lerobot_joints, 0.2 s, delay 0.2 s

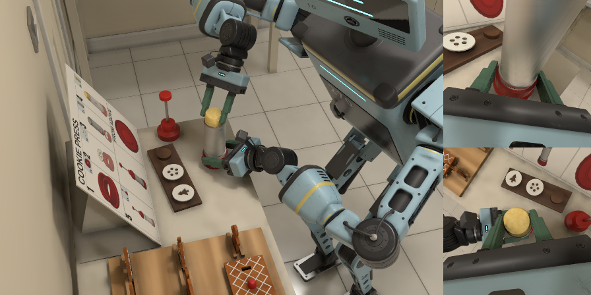R joints 140 51 -93 134 -102 71 60, 468 -137 162, 52 27 -81, 45 -89 0, 44. L joints 91 21 -84 113 -154 35 41, 466 -138 27, 37 -85 -37, -92 -40 -1, 67. Torso joints 368. Base. Camera 1039 791 1135, -38 -60 -71, -84 54 -1
{"right_j1.pos": 140.5, "right_j2.pos": 51.2, "right_j3.pos": -93.1, "right_j4.pos": 133.6, "right_j5.pos": -102.3, "right_j6.pos": 70.9, "right_j7.pos": 60.4, "right_grip.pos": 40, "left_j1.pos": 91.1, "left_j2.pos": 21.5, "left_j3.pos": -84.1, "left_j4.pos": 112.7, "left_j5.pos": -154.5, "left_j6.pos": 34.6, "left_j7.pos": 40.8, "left_grip.pos": 61, "t1.pos": 368.2, "forward.pos": 0.0, "left.pos": 0.0, "turn_left.pos": 0.0}

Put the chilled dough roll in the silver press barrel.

{"right_j1.pos": 140.2, "right_j2.pos": 51.3, "right_j3.pos": -93.2, "right_j4.pos": 133.7, "right_j5.pos": -102.6, "right_j6.pos": 71.0, "right_j7.pos": 60.7, "right_grip.pos": 54, "left_j1.pos": 91.1, "left_j2.pos": 21.5, "left_j3.pos": -84.1, "left_j4.pos": 112.6, "left_j5.pos": -154.4, "left_j6.pos": 34.6, "left_j7.pos": 40.8, "left_grip.pos": 53, "t1.pos": 368.3, "forward.pos": 0.0, "left.pos": 0.0, "turn_left.pos": 0.0}
